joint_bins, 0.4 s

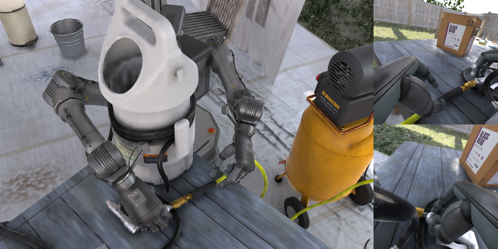R joints -11 134 79 153 -52 7, 578 -597 812, 4 38 -92, 96 -28 -7, 23, tips 13 31 147, 24 72 149, 6 71 149, -14 70 144, -32 69 130. L joints 98 -18 51 -143 75 -134, 630 -412 827, -26 -67 -70, -89 44 -10, 16, tips 18 -32 148, 19 -80 149, 7 -52 87, -12 -48 78, -25 -47 70. Torso joints 203. Camera 942 -897 1667, -46 51 -72, 74 67 0

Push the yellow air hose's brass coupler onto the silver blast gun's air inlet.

128 128 128 128 128 128 18 128 128 128 128 128 128 128 128 128 128 128 128 128 128 128 117 121 140 119 129 130 52 128 128 128 128 128 128 128 128 128 128 128 128 127 128 128 128
